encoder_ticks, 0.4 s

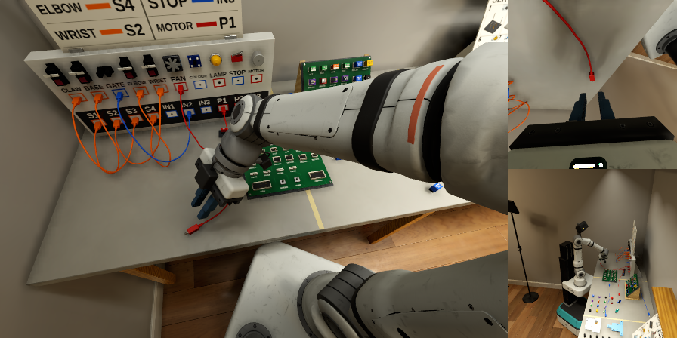R joints -57 -7 133 46 60 -113, 117 345 86, -50 37 -78, -59 -81 0, 22. Torso joints 278. Base. Head 21 56. Camera -10 176 498, 52 20 -83, 36 -93 0
1398,1974,3561,2571,2734,766,22,278,0,0,2048,2286,2684

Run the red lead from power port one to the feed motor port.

1343,2016,3592,2612,2649,741,22,278,0,0,2048,2285,2684
